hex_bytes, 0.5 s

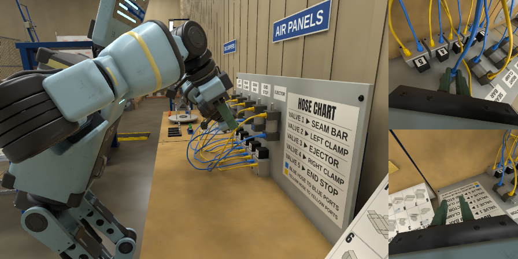R 83 131 562, 49 85 20, -10 -18 98, 28. L 173 257 1002, 58 54 60, -7 -71 70, 13. Base. Camera 466, -1 26 97, 100 3 0

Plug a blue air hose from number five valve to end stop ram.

800800800800800800BDD7BC7EB84B800800800FF0800800800
